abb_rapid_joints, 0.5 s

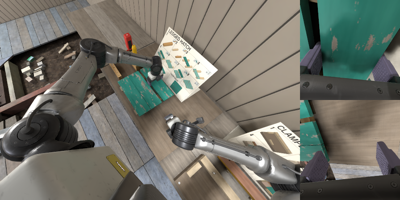R joints 79 23 -99 134 56 -83 -50, 337 -6 192, 25 19 -95, -24 -94 -25, 94. L joints 74 45 -100 87 79 -68 119, 549 290 63, 0 0 -100, 96 -26 1, 90. Torso joints 349. Base. Head 41 68. Camera 203 38 713, 28 25 -93, 66 -75 0
T_ROB_R: MoveAbsJ [79.4,22.7,-98.5,134.2,56.4,-83.3,-50.4], vmax, fine, tool0;
T_ROB_R: g_MoveTo 93.7;
T_ROB_L: MoveAbsJ [74.2,45.3,-100.5,86.8,79.2,-67.7,119.4], vmax, fine, tool0;
T_ROB_L: g_MoveTo 89.8;
Set_torso [349.1];
Set_base [0.0,0.0,0.0];
Set_head [41.2,67.8];

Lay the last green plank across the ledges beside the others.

T_ROB_L: MoveAbsJ [73.9,45.2,-100.5,86.6,79.1,-67.5,119.3], vmax, fine, tool0;
T_ROB_L: g_MoveTo 94.0;
